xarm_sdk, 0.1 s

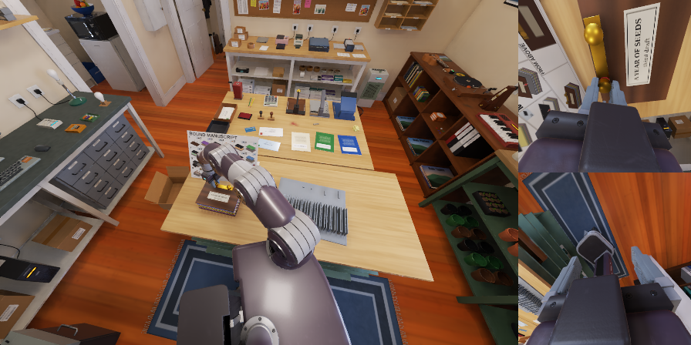R 253 -417 307, 1 -1 -100, -56 -83 0, 94. L -201 647 97, 0 0 -100, -69 -72 0, 24. Base. Head 80 53. Camera -49 75 925, 10 59 -80, 99 -17 0
right.set_servo_cartesian([253.1, -416.9, 307.4, 179.9, -0.7, -34.0])
right.set_gripper_position(850)
left.set_servo_cartesian([-201.5, 646.6, 96.8, -179.7, 0.0, -44.0])
left.set_gripper_position(214)
base.move(0.0, 0.0, 0.0)
head.move(80.1, 53.4)

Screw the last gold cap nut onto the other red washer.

right.set_servo_cartesian([253.3, -417.3, 307.2, 179.9, -0.7, -34.0])
left.set_servo_cartesian([-201.4, 646.4, 97.0, -179.7, -0.1, -44.0])
left.set_gripper_position(350)
